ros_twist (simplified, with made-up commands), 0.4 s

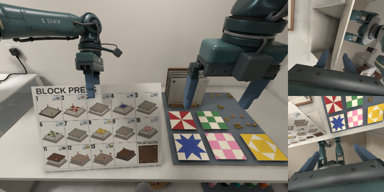R 318 -152 317, 0 0 -100, 0 -100 0, 110. L 454 165 240, -49 -3 -87, -87 -5 50, 45. Base. Head 0 38. Camera 116 0 491, 79 0 -61, 0 -100 0

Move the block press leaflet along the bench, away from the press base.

right_twist: {linear: {x: 0.000, y: 0.000, z: 0.000}, angular: {x: 0.00, y: 0.00, z: 0.00}}
right_gripper: {position: 0.110}
left_twist: {linear: {x: 0.000, y: 0.000, z: 0.000}, angular: {x: 0.00, y: 0.00, z: 0.00}}
left_gripper: {position: 0.000}
cmd_vel: {linear: {x: 0.000, y: 0.000}, angular: {z: 0.000}}
head: {pan: 0.00, tilt: 0.00}
